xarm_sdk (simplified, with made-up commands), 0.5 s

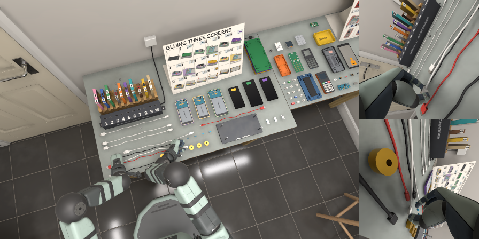R 490 -211 22, -13 -66 -74, 98 -19 0, 10, tips 12 23 104, 13 55 105, 5 37 63, -8 34 56. L 500 122 41, 0 21 -98, -100 0 0, 5, tips 13 -27 104, 14 -50 105, 5 -38 53, -8 -36 47. Base. Camera 320 -114 1253, 25 -9 -96, -28 -96 2
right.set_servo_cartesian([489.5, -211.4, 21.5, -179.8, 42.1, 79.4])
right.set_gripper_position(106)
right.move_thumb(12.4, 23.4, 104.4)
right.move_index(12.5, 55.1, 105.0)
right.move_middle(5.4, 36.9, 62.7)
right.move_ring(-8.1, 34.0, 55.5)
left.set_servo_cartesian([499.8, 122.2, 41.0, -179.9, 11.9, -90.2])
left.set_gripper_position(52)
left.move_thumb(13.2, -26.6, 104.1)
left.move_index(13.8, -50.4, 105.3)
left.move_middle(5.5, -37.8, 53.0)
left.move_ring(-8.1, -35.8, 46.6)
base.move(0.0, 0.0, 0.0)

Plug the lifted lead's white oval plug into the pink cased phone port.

right.set_servo_cartesian([489.4, -210.7, 17.7, -179.9, 42.1, 79.4])
right.set_gripper_position(114)
right.move_thumb(12.5, 23.4, 104.4)
right.move_index(12.3, 56.1, 105.0)
right.move_middle(5.4, 36.8, 62.3)
right.move_ring(-8.2, 34.0, 55.6)
left.set_servo_cartesian([499.9, 122.2, 41.0, -179.9, 12.0, -90.2])
left.set_gripper_position(0)
left.move_thumb(14.5, -35.6, 101.8)
left.move_index(15.0, -41.3, 102.3)
left.move_ring(-8.1, -35.8, 46.5)
base.move(0.2, -0.1, 0.0)
